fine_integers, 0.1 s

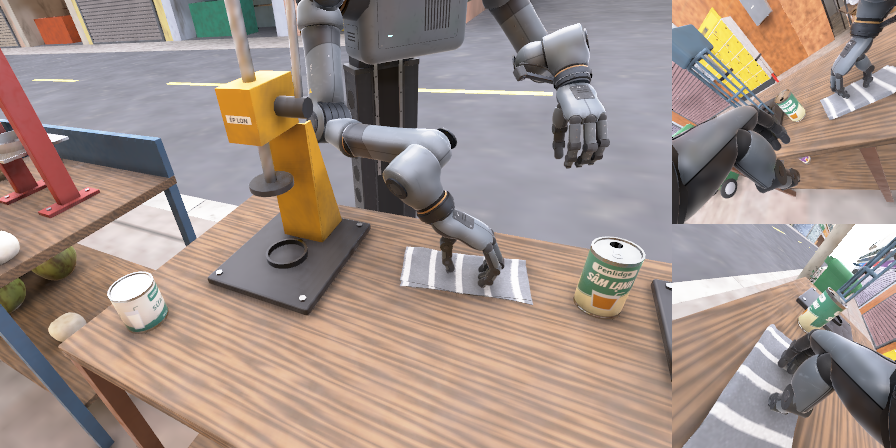R 591 -138 21, 0 0 -100, 61 79 0, 41, tips 16 18 124, 26 75 124, 6 75 124, -15 75 121. L 509 129 154, 12 -5 -99, -93 33 -13, 40, tips 17 -18 124, 26 -75 125, 6 -75 125, -15 -75 121. Camera 1048 -492 502, -81 20 -55, 30 95 -10
59100,-13841,2069,10101,29694,0,4052,1649,1802,12367,2609,7496,12446,560,7511,12410,-1509,7498,12119,50865,12920,15399,-17714,25053,-1758,4038,1671,-1801,12400,2608,-7485,12454,560,-7492,12469,-1509,-7498,12125

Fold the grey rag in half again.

59167,-13922,1754,10103,29691,-6,4033,1631,1774,12362,2623,7529,12436,560,7541,12466,-1552,7498,12117,50853,12940,15376,-17713,25052,-1756,4013,1671,-1780,12397,2619,-7532,12482,560,-7563,12459,-1560,-7573,12090
